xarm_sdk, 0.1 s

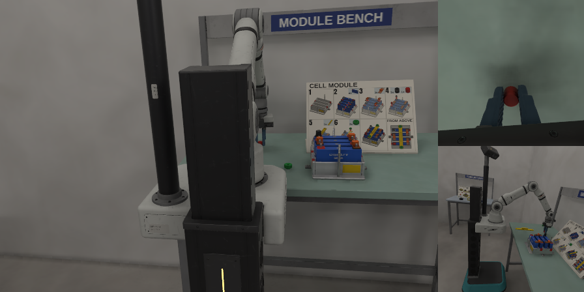R 652 -8 32, 0 0 -100, 14 -99 0, 19. Base. Camera -898 -154 532, 93 20 -31, 19 -98 -6
arm.set_servo_cartesian([652.1, -8.0, 32.1, 179.9, -0.1, 8.2])
arm.set_gripper_position(143)
base.move(0.0, 0.0, 0.0)

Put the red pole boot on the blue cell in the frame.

arm.set_servo_cartesian([628.3, -29.3, 56.8, 180.0, 0.0, 8.2])
arm.set_gripper_position(0)
base.move(0.1, 0.0, 0.0)
